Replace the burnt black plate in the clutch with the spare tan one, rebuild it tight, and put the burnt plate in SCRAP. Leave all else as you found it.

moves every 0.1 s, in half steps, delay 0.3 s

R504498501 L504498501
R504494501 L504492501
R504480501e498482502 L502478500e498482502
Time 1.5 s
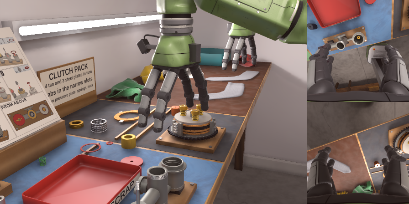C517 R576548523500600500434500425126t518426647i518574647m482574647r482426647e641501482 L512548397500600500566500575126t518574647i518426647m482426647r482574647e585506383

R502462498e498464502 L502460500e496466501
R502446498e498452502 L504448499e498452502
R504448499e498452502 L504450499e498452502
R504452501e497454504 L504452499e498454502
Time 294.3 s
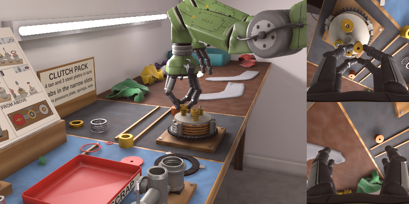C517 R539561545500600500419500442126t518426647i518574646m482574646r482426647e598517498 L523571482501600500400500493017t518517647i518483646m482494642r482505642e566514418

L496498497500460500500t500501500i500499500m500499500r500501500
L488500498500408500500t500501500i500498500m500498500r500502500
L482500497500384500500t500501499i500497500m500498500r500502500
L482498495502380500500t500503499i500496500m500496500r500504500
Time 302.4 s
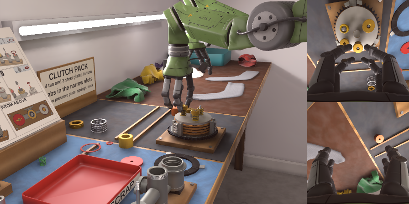C517 R538561545500600500419500442126t518426647i518574646m482574646r482426647e598517498 L520571479500600500456500410027t519522646i518479646m482483645r482517645e566509417

L509498481500382500500t500495500i500505500m500504500r500496500
L512498484500382500500r500496500
L512500488500402500500t500495500i500505500r500496500
L509500493500442500500t500501500i500499500m500504501r500496501
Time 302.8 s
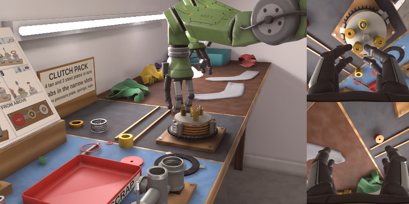C517 R538561545500600500419500442126t518426647i518574646m482574646r482426647e598517498 L520571476500600500540500408027t519522646i518478646m482479646r482521646e567505414

L505500497500476500500t500496499i500506498m500504499r500496499
L502500498500492500500t500490496i500515494m500512495r500488495
Lt500484493i500523490m500519490r500481490
Lt500484493i500523490r500483492
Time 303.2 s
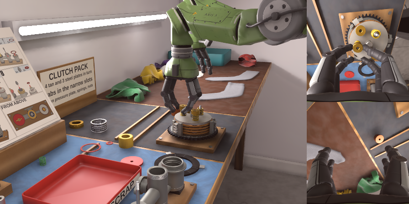C517 R539561545500600500419500442126t518426647i518574646m482574646r482426647e598517498 L521571473500600500588500453021t519518647i518481647m482483646r482517647e569504412

Lt500483493i500524490m500511495
L498498500500526500500t500479491i500530486m500516492r500483492
L493498505500572500500t500478490i500532484m500518491r500482490
L488498510500606500500
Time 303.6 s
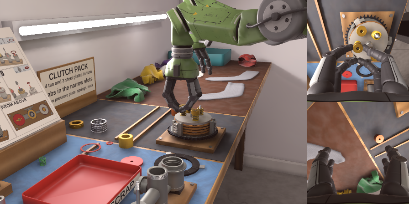C517 R538561545500600500419500442126t518426647i518574646m482574646r482426647e597517498 L522571473500600500590500456018t519516646i518483646m482494641r482506642e569504412

L490498513500618500500t500479490i500531485m500517491r500483491
L494498515500620500500t500480491i500529486m500515492r500485492
L498498516502620500500t500481492i500528487m500514493r500486493
L502498516502620500500i500527488
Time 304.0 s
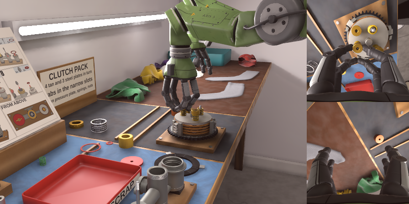C517 R538561545500600500419500442126t518426647i518574646m482574646r482426647e598517498 L520571474500600500563500422017t519516646i518483646m482495642r482505642e568506414

L506498517500620500500t499482492i500526488m500513494r500487493
L510498516500620500500m500512494r500488494
L514498512500620500500t500483492i500525489m500511494r500489494
L517498510502620500500t500484493i500524490m500510495r500490495
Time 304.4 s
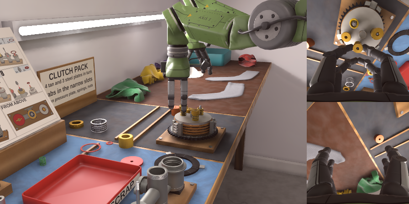C517 R538561545500600500419500442126t518426647i518574646m482574646r482426647e598517498 L519571478500600500482500402017t519516646i518483646m482495642r482505642e566509416

L519498507500620500500i500523490
L520498503500618500500
L520498499500618500500
L517498496500598500500t500492497i500512496m500505498r500495498
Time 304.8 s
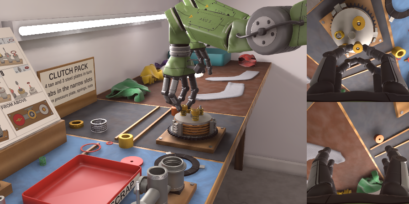C517 R538561545500600500419500442126t518426647i518574646m482574646r482426647e598517498 L521571481500600500413500450017t519516646i518483646m482494642r482505642e566512418

L511498495500558500500t500499500i500501500m500501500r500499500
L502498498500502500500t500501500i500499500m500499500r500501500
L494498499500442500500t500501500i500499500m500499500r500501500
L486500500500404500500t500501499i500498499m500498499r500502499
